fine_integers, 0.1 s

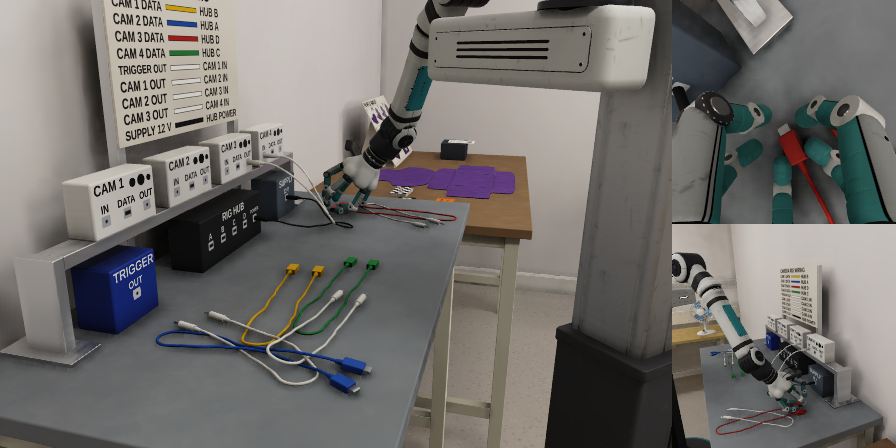R 793 20 25, 49 42 -76, -58 -49 -65, 40, tips 0 -31 146, 27 -9 145, 17 21 144, -17 21 144, -27 -9 145. Base. Camera -490 700 401, 85 -45 -29, -47 -88 0
79286,1967,2451,-22438,10391,-3822,4032,0,-3071,14554,2745,-876,14514,1722,2063,14383,-1724,2065,14386,-2699,-890,14502,0,0,0

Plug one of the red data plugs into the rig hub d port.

79023,1751,1742,-22436,10394,-3821,3557,0,-2671,14454,2145,-676,14314,1422,1963,14383,-1424,1965,14386,-2199,-690,14302,5,-30,-1
